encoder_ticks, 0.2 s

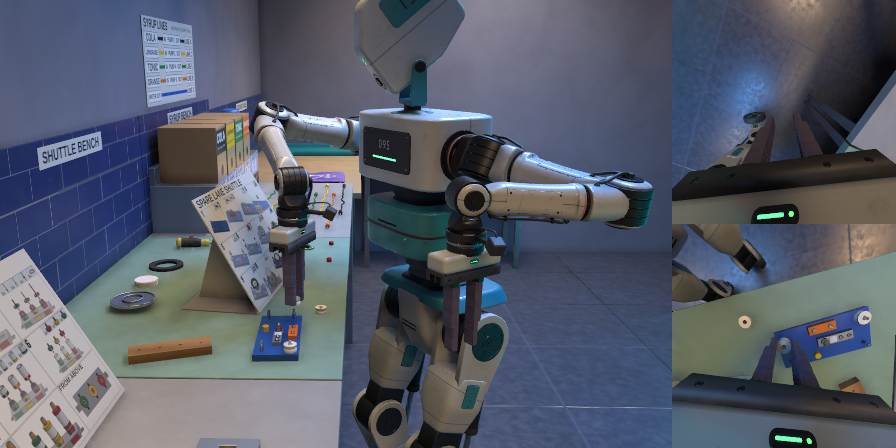R joints 103 -2 -112 83 -74 69 133, 421 66 64, 0 0 -100, 80 60 0, 24. L joints 117 106 -115 124 -95 95 -67, 282 462 87, 0 0 -100, 100 5 0, 35. Torso joints 386. Base. Camera 980 1285 565, -46 -85 -24, -88 48 -1
3220,2021,770,2996,1211,2836,3563,24,3379,3254,740,3462,964,3128,1283,35,386,0,0,2048

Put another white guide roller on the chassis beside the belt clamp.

3210,2018,763,2990,1204,2830,3561,0,3379,3254,740,3462,964,3128,1283,35,386,0,0,2048
